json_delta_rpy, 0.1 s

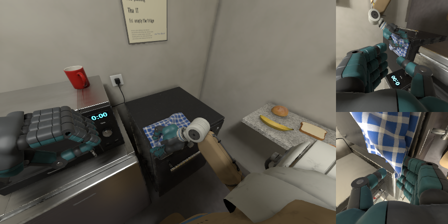R 440 -194 62, 59 37 -72, -79 5 -61, 31, tips 0 -30 180, 43 27 184, 14 27 184, -14 27 184, -43 27 184. L 391 49 310, 8 -85 -51, -10 51 -86, 26, tips 0 27 180, 43 -24 183, 14 -24 183, -14 -24 183, -43 -24 183. Head -31 39. Camera 95 -45 576, 66 -41 -63, -52 -85 0

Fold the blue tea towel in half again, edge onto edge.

{"right": {"position": {"x": 0.8, "y": -0.1, "z": 0.3}}}
